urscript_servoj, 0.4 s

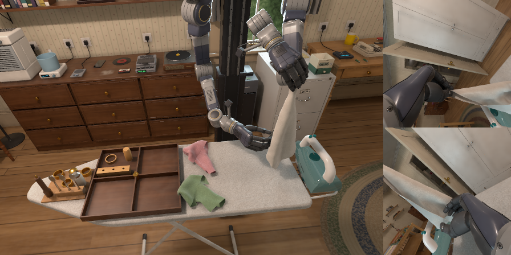R joints 55 -8 -57 73 100 -43 -30, 466 30 1027, 14 99 -9, 99 -14 0, 26, tips 15 26 124, 21 67 125, 4 68 126, -12 68 122, -28 70 109. L joints -18 44 -32 103 -35 -112 8, 500 57 1269, 26 53 -81, -97 14 -22, 0, tips 14 -41 125, 23 -50 125, 4 -49 127, -13 -47 122, -28 -49 109. Torso joints 795. Base. Camera 1123 -302 1649, -77 3 -64, 8 100 -5
servoj([0.9625, -0.1379, -0.9941, 1.2790, 1.7519, -0.7529, -0.5191]) # right
rq_move(186) # right
set_thumb([0.015, 0.026, 0.124]) # right
set_index([0.021, 0.067, 0.125]) # right
set_middle([0.004, 0.068, 0.126]) # right
set_ring([-0.012, 0.068, 0.122]) # right
set_little([-0.028, 0.070, 0.109]) # right
servoj([-0.3161, 0.7744, -0.5557, 1.7905, -0.6142, -1.9625, 0.1356]) # left
rq_move(255) # left
set_thumb([0.014, -0.041, 0.125]) # left
set_index([0.023, -0.050, 0.125]) # left
set_middle([0.004, -0.049, 0.127]) # left
set_ring([-0.013, -0.047, 0.122]) # left
set_little([-0.028, -0.049, 0.109]) # left
set_torso([0.795])
set_base([0.000, 0.000, 0.0000])

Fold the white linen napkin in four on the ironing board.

servoj([0.9586, -0.1581, -0.9807, 1.2848, 1.7390, -0.7584, -0.5268]) # right
rq_move(185) # right
set_thumb([0.015, 0.027, 0.125]) # right
set_thumb([0.017, -0.062, 0.118]) # left
set_index([0.020, -0.038, 0.121]) # left
set_middle([0.005, -0.042, 0.123]) # left
set_ring([-0.013, -0.048, 0.122]) # left
set_base([0.000, 0.000, 0.0001])
